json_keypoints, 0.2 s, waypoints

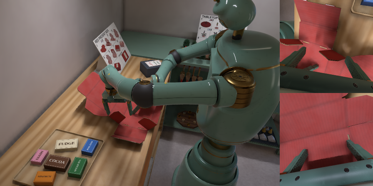R 481 -40 818, 49 -1 -87, -3 -100 0, 109. L 528 132 894, -22 0 -98, 97 -1 -22, 110. Base. Camera 255 945 1597, 17 -81 -56, -97 -25 5
{"right": {"points": [422.9, -38.8, 922.8, 483.0, 24.1, 817.9, 479.7, -105.0, 818.1]}, "left": {"points": [554.6, 132.5, 1010.7, 591.1, 131.6, 879.4, 464.8, 133.1, 908.1]}, "base": [0.0, 0.0, 0.000]}

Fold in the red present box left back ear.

{"right": {"points": [423.6, -38.0, 913.8, 481.4, 23.7, 806.7, 479.2, -106.3, 809.6]}, "left": {"points": [544.7, 124.4, 1004.7, 583.4, 123.6, 874.0, 456.6, 125.1, 900.6]}}
